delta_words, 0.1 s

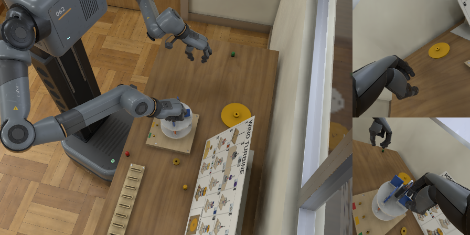R -36 1151 658, 9 100 3, 94 -10 32, 12, tips 17 33 123, 25 62 125, 6 61 124, -13 40 64. L 62 1183 949, 3 100 -1, -99 3 10, 28, tips 16 -24 124, 26 -69 124, 6 -69 124, -13 -40 66. Base. Camera 1337, -2 87 49, 100 2 0

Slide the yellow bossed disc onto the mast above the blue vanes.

R right 4 up 20 near 11 cw 1 close 1t500500500i500500499m500500500r500500502 L right 17 down 9 near 17 cw 2 open 1t500499500i500499500m500500500r500500500 B500500500
